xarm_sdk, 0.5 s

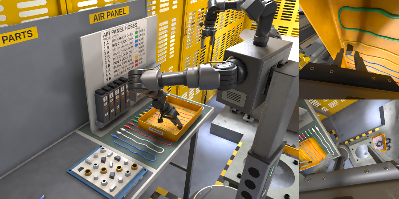R 564 -385 367, 0 0 -100, 0 -100 0, 110. L 362 160 41, -35 -46 -81, 94 -11 -34, 32. Base. Camera -390 1188 936, 60 -62 -50, -71 -70 2
right.set_servo_cartesian([564.0, -385.4, 366.9, 180.0, 0.0, 0.0])
right.set_gripper_position(850)
left.set_servo_cartesian([362.0, 160.0, 40.6, -157.5, 28.2, 94.4])
left.set_gripper_position(248)
base.move(0.0, 0.0, 0.0)

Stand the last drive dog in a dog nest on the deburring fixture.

right.set_servo_cartesian([564.4, -386.1, 366.4, 180.0, 0.0, 0.0])
left.set_servo_cartesian([358.8, 160.1, 29.0, -157.6, 28.0, 94.7])
base.move(-0.1, 0.1, 0.0)
